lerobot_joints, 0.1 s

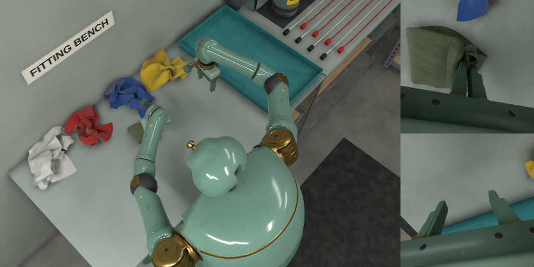R joints 74 53 -47 88 124 -136 -3, 564 -353 922, 0 0 -100, 99 -17 0, 70. L joints 77 -16 -70 45 66 -87 62, 629 -104 800, 35 -14 -93, -38 -93 0, 5. Torso joints 242. Base. Camera -127 427 2330, 34 -36 -87, -73 -69 1
{"right_j1.pos": 73.9, "right_j2.pos": 53.2, "right_j3.pos": -47.2, "right_j4.pos": 88.2, "right_j5.pos": 123.7, "right_j6.pos": -135.6, "right_j7.pos": -3.2, "right_grip.pos": 64, "left_j1.pos": 77.3, "left_j2.pos": -16.2, "left_j3.pos": -70.5, "left_j4.pos": 45.3, "left_j5.pos": 65.8, "left_j6.pos": -87.2, "left_j7.pos": 62.0, "left_grip.pos": 5, "t1.pos": 242.5, "forward.pos": 0.0, "left.pos": 0.0, "turn_left.pos": 0.0}

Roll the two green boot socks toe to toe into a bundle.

{"right_j1.pos": 73.9, "right_j2.pos": 53.3, "right_j3.pos": -47.2, "right_j4.pos": 88.3, "right_j5.pos": 123.6, "right_j6.pos": -135.6, "right_j7.pos": -3.2, "right_grip.pos": 64, "left_j1.pos": 77.4, "left_j2.pos": -16.3, "left_j3.pos": -70.1, "left_j4.pos": 44.5, "left_j5.pos": 66.3, "left_j6.pos": -86.8, "left_j7.pos": 60.7, "left_grip.pos": 15, "t1.pos": 242.5, "forward.pos": 0.1, "left.pos": 0.0, "turn_left.pos": 0.0}
